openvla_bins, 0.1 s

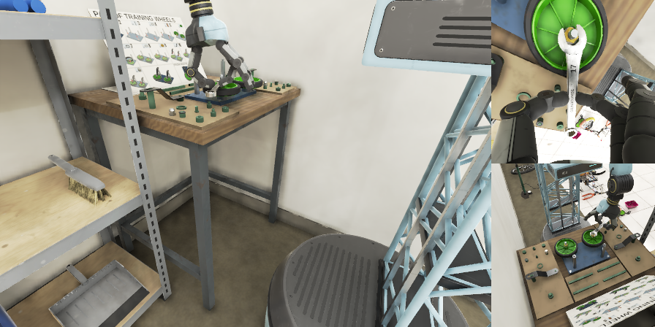R -82 -229 692, 17 87 46, 98 -10 -16, 9, tips 0 -19 158, 30 95 176, 0 14 161, -30 95 176. Base. Camera 1012, 3 -87 -49

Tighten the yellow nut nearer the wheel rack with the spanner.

125 128 129 127 135 134 0 128 128 128 128 128 128 128 128 128 128 128 128 128 128 128
